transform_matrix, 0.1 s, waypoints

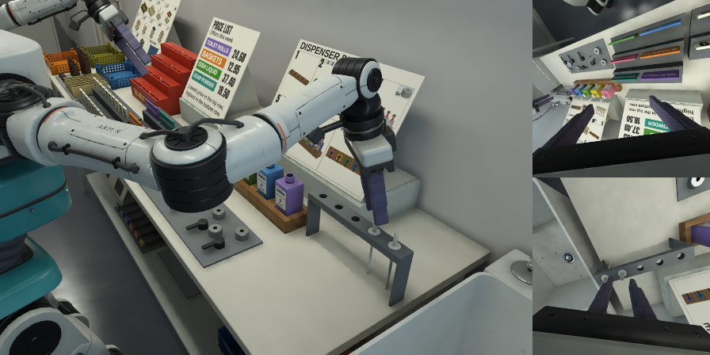R 444 -634 991, 18 -17 -97, 70 72 0, 37. L 540 174 1090, 21 -60 -77, 41 77 -48, 128. Base. Camera -177 -895 1445, 66 55 -51, 64 -77 0
right matrix: -0.693 0.697 0.185 0.444 0.675 0.717 -0.175 -0.634 -0.254 0.004 -0.967 0.991; gripper: 0.037
left matrix: -0.885 0.414 0.213 0.540 0.218 0.773 -0.596 0.174 -0.411 -0.481 -0.774 1.090; gripper: 0.128
base: 0.000 0.000 0.000

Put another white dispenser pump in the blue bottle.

right matrix: -0.692 0.698 0.185 0.444 0.676 0.716 -0.174 -0.634 -0.254 0.005 -0.967 0.992; gripper: 0.034
